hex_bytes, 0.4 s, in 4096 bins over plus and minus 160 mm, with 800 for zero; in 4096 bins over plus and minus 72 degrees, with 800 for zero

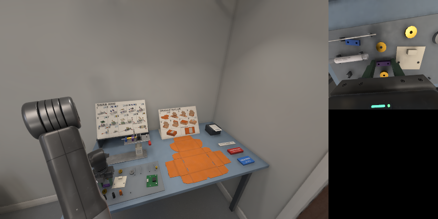R -357 693 437, 0 100 0, 98 0 20, 45. Camera 707, 0 40 92, 100 0 0

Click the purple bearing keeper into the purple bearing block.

7F8803808800800800F39
